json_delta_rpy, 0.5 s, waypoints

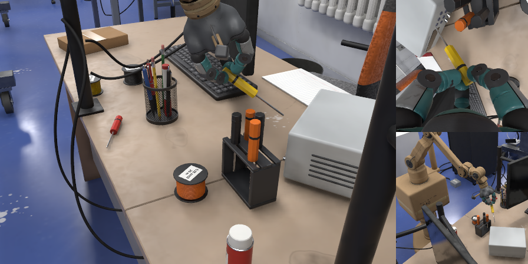R 685 171 212, 43 6 -90, -67 69 -27, 12, tips 0 -13 115, 17 10 119, -15 9 121. Camera 415 -420 468, 29 81 -52, 94 -34 -1

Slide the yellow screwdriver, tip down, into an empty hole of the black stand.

{"arm": {"position": {"x": 15.6, "y": -81.2, "z": 68.1}, "rotation": {"roll": 22.5, "pitch": 26.1, "yaw": -0.8}, "grip": 0.00, "index": {"index_x": -10.3, "index_y": -6.2, "index_z": -7.2}, "middle": {"middle_x": 11.1, "middle_y": -6.5, "middle_z": -7.5}}}
